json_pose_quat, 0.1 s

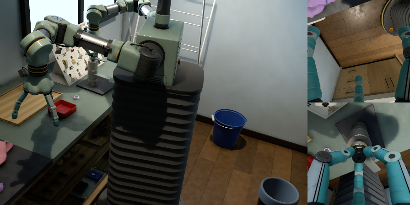R 435 -373 1002, 1 0 -100, -95 -30 -1, 19, tips 0 -16 146, 15 9 146, -16 9 146. L 347 493 1137, 0 0 -100, 0 -100 0, 142, tips 0 82 147, 71 -41 147, -71 -41 147. Base. Camera -111 1419 1786, 8 -86 -50, -98 -15 11
{"right": {"position": [0.435, -0.373, 1.002], "rotation": [0.001, -0.806, 0.592, -0.003], "gripper": 0.019, "thumb": [0.000, -0.016, 0.146], "index": [0.015, 0.009, 0.146], "middle": [-0.016, 0.009, 0.146]}, "left": {"position": [0.347, 0.493, 1.137], "rotation": [0.000, 1.000, 0.000, -0.001], "gripper": 0.142, "thumb": [0.000, 0.082, 0.147], "index": [0.071, -0.041, 0.147], "middle": [-0.071, -0.041, 0.147]}, "base": [0.000, 0.000, 0.000]}

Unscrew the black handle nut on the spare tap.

{"right": {"position": [0.433, -0.373, 0.998], "rotation": [-0.002, -0.951, 0.309, -0.001], "gripper": 0.004, "thumb": [0.000, 0.008, 0.132], "index": [-0.014, -0.008, 0.125], "middle": [0.015, -0.009, 0.123]}, "left": {"position": [0.348, 0.493, 1.137], "rotation": [0.000, 1.000, 0.000, 0.000]}}
